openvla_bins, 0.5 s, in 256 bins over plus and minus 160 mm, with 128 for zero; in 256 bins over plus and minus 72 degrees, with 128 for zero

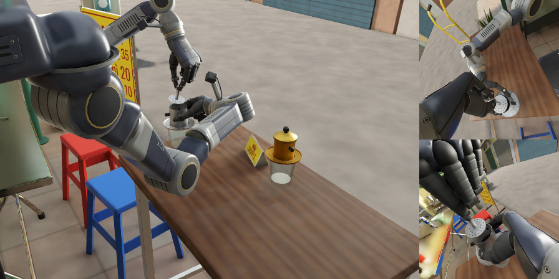R -90 -77 1187, -87 35 35, 15 -47 87, 49, tips 16 15 124, 24 79 126, 7 79 125, -10 43 56, -22 42 51. L -86 -156 1134, -16 80 58, -76 -47 44, 0, tips 16 -36 124, 17 -50 125, 6 -45 63, -10 -43 56, -22 -42 51. Base. Camera 1437, 0 -88 -48

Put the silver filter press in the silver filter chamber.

128 128 128 128 128 128 91 127 128 127 128 128 128 128 128 128 128 128 128 128 128 128 129 136 133 128 128 128 0 127 129 128 128 128 128 128 128 128 128 128 128 128 128 128 128 128 128
